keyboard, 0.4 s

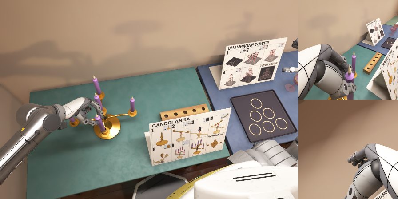R 596 565 495, -86 11 49, 44 -30 85, 104, tips 9 -10 133, 25 112 135, 7 113 135, -11 113 131. L -151 733 279, 51 84 -18, -35 2 -94, 14, tips 16 -35 134, 26 -64 135, 7 -66 135, -11 -47 61. Base. Camera 1123, 6 89 45, 100 -7 0

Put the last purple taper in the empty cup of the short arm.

L> d2 f7 w1 x14
